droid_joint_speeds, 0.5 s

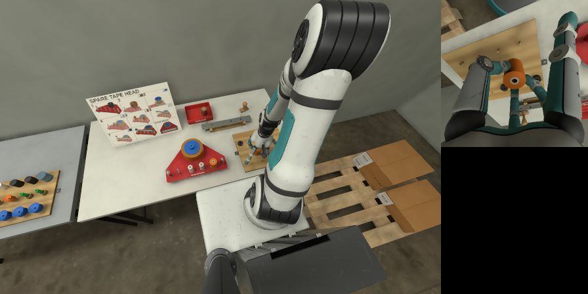R joints 23 21 141 -1 18 -40, 357 -128 1005, 0 0 -100, 95 30 0, 33, tips 0 -25 146, 99 -32 141, 14 20 147, -14 20 146, -99 -32 140. Torso joints 848. Base. Head -15 61. Camera 5 169 1776, 47 -13 -87, -26 -97 0

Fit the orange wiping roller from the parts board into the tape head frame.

[-0.48, -0.32, 0.14, -0.01, 0.18, 0.61, 0.89, 0.000, 0.002, -0.002, 0.000, 0.000, 0.000, -0.002, -0.004, -0.002, 0.002, -0.004, 0.000, 0.012, 0.004, 0.006, 0.000, 0.000, 0.000, 0.000, 0.00, 0.00]
